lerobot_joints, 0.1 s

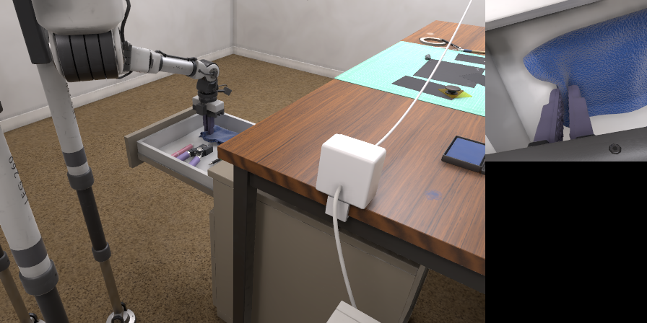R joints -101 73 103 61 -81 -70 -8, 455 574 514, 0 0 -100, 71 -71 0, 8. Torso joints 495. Camera 418 -675 1158, 11 84 -53, 99 -12 2
{"j1.pos": -101.2, "j2.pos": 72.9, "j3.pos": 103.1, "j4.pos": 60.7, "j5.pos": -80.6, "j6.pos": -70.4, "j7.pos": -7.9, "grip.pos": 7, "t1.pos": 495.2}

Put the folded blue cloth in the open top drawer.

{"j1.pos": -101.2, "j2.pos": 72.9, "j3.pos": 103.2, "j4.pos": 60.7, "j5.pos": -80.6, "j6.pos": -70.4, "j7.pos": -7.9, "grip.pos": 33, "t1.pos": 495.2}
